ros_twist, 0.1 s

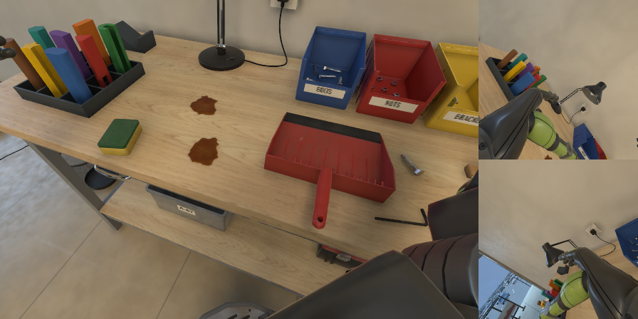R 389 -201 416, 66 75 -4, 75 -66 -3, 96, tips 15 -12 123, 21 106 124, 4 106 125, -13 107 122, -28 104 102. L 488 146 252, 4 -100 0, -100 -4 5, 96, tips 15 12 123, 24 -105 124, 6 -106 125, -10 -40 66, -21 -39 60. Camera 92 -32 395, 59 -27 -76, -41 -91 0

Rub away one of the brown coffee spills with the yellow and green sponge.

right_twist: {linear: {x: 0.000, y: 0.000, z: 0.000}, angular: {x: 0.00, y: 0.00, z: 0.00}}
right_gripper: {position: 0.096}
right_thumb: {thumb_x: 0.000, thumb_y: 0.000, thumb_z: 0.000}
right_index: {index_x: 0.000, index_y: 0.000, index_z: 0.000}
right_middle: {middle_x: 0.000, middle_y: 0.000, middle_z: 0.000}
right_ring: {ring_x: 0.000, ring_y: 0.000, ring_z: 0.000}
right_little: {little_x: 0.000, little_y: 0.000, little_z: 0.000}
left_twist: {linear: {x: 0.004, y: -0.067, z: -0.029}, angular: {x: 0.19, y: 0.07, z: -0.01}}
left_gripper: {position: 0.096}
left_thumb: {thumb_x: 0.000, thumb_y: 0.000, thumb_z: 0.000}
left_index: {index_x: 0.000, index_y: 0.000, index_z: 0.000}
left_middle: {middle_x: 0.000, middle_y: 0.000, middle_z: 0.000}
left_ring: {ring_x: 0.000, ring_y: 0.000, ring_z: 0.000}
left_little: {little_x: 0.000, little_y: 0.000, little_z: 0.000}
